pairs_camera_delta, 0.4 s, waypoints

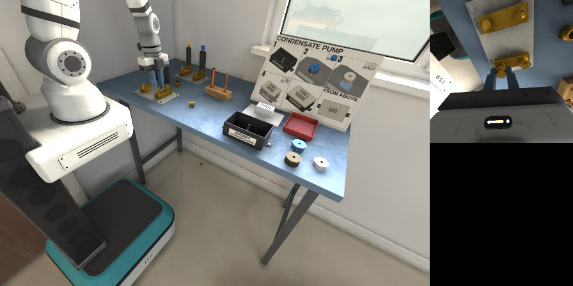R -237 -239 810, 1 82 58, 65 -44 62, 22. Camera 1222, 9 -76 -64

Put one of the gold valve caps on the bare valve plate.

position x=+0 y=+3 z=+0 grip=-3
